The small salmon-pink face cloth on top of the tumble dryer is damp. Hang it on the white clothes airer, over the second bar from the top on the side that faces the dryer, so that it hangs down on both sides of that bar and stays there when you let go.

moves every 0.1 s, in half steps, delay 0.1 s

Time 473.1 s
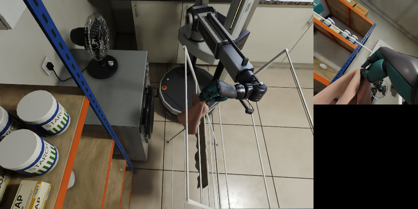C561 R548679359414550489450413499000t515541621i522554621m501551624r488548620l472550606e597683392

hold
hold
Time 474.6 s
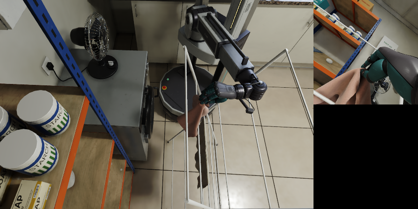C561 R549685358421560488440420496000t515541621i522554621m501551624r488548620l472550606e597682393

R510554498510496462500
R519554498508496466500
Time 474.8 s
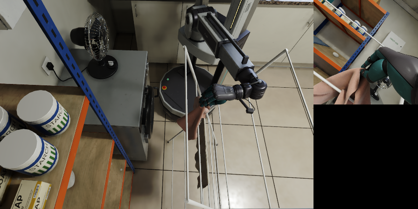C561 R550691358429570490430429492000t515541621i522554621m502551624r488548620l472550606e597681393

R526552497506498470500
R532550498505500476500
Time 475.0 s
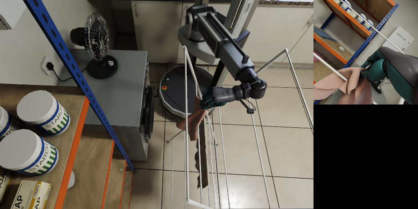C561 R553697358438578491423437489000t515540621i522554621m502551624r488548620l472550606e597680393

R532546498505500482500
R529546497505502487500
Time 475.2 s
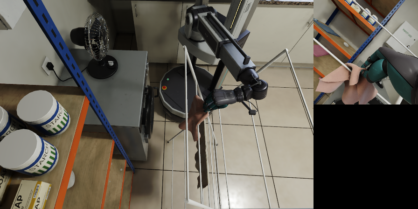C561 R557702358444583493418444488000t515540621i522554621m502551623r488548620l472550606e599681392

R521546497503502490500
R513546497502502492500
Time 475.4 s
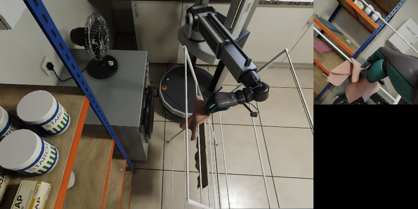C561 R560707358447585494416447488000t515540621i522554621m502551623r488548620l472550606e601683392

R505548498501502494500
R500548500502504496500
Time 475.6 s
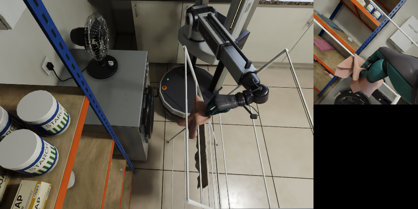C561 R562712357449586495415449488000t515540621i522554621m502551623r488548620l472550606e602686391

R496548500502504496500
R494544499
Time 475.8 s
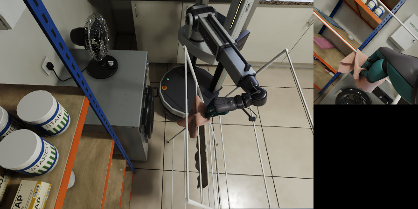C561 R562717358450586496414450489000t515540621i522554621m502551623r488548620l472550606e602690390

R494536499501502498500
R496522500
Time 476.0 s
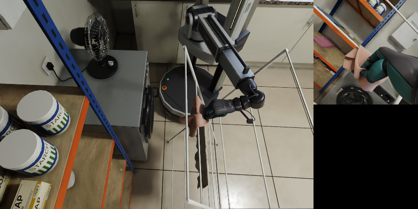C561 R561722357450587497414450490000t515540621i522554621m502551623r488548620l472550606e602694390

hold
hold
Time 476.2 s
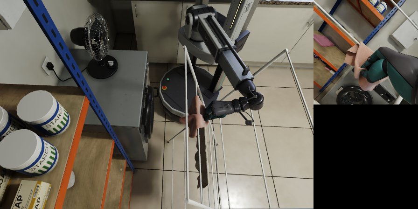C561 R561724357450587497414450490000t515540621i522554621m502551623r488548620l472550606e602696389

hold
hold
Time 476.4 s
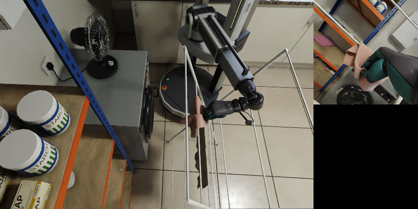C561 R561724357450587497414450490000t515540621i522554621m502551623r488548620l472550606e602696389

hold
hold
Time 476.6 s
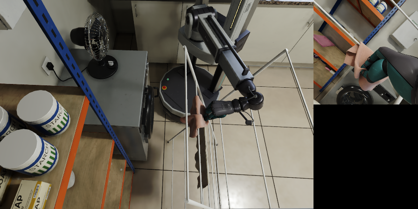C561 R561724357450587497414450490000t515540621i522554621m502551623r488548620l472550606e602696389

hold
hold
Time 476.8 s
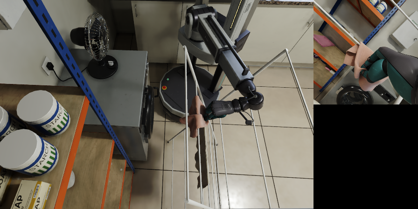C561 R561724357450587497414450490000t515540621i522554621m502551623r488548620l472550606e602696389

hold
hold
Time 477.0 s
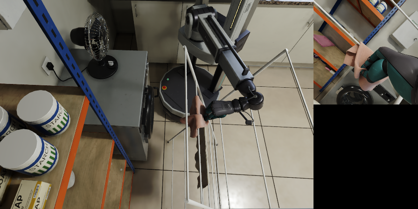C561 R561724357450587497414450490000t515540621i522554621m502551623r488548620l472550606e602696389

hold
hold
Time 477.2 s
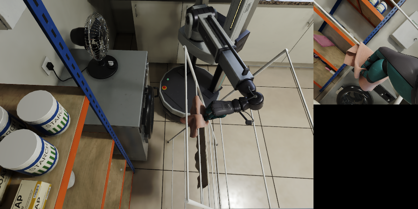C561 R561724357450587497414450490000t515540621i522554621m502551623r488548620l472550606e602696389

hold
hold
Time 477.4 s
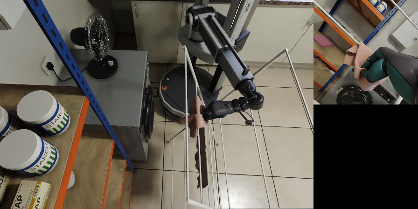C561 R561724357450587497414450490000t515540621i522554621m502551623r488548620l472550606e602696389

hold
hold
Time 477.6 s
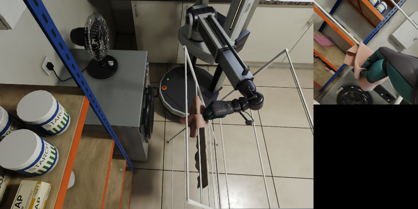C561 R561724357450587497414450490000t515540621i522554621m502551623r488548620l472550606e602696389

hold
Ri497477489
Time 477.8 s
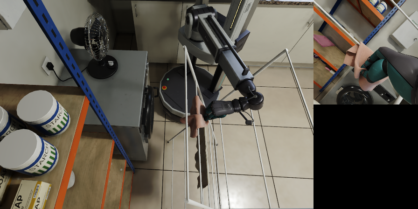C561 R561724357450587497414450490000t515540621i522554621m502551623r488548620l472550606e602696389

Rt504525487i498485494m503494496r499506501l499505501
Rt501503497i499502500m502508499r499514501l499512502
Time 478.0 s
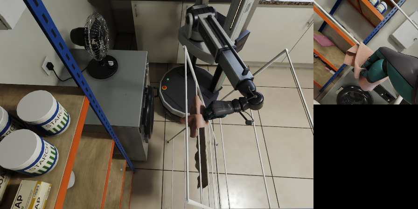C561 R561724357450587497414450490000t515540621i522554621m502551623r488548620l472550606e602696389

Rt500487500i499514502m501515500r499521499l500518502
Rt498485500i497515502m501517499r500516499
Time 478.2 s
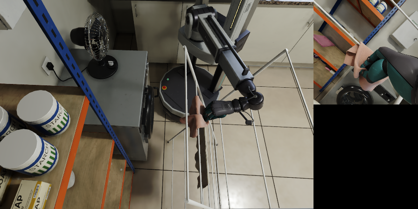C561 R561724357450587497414450490001t516539621i524555621m503555623r487557621l471558608e602696389

Rt499483501i497516501m501514500r501509499l501507500
Rt500492501i499507500m501507500r501504500l501505500
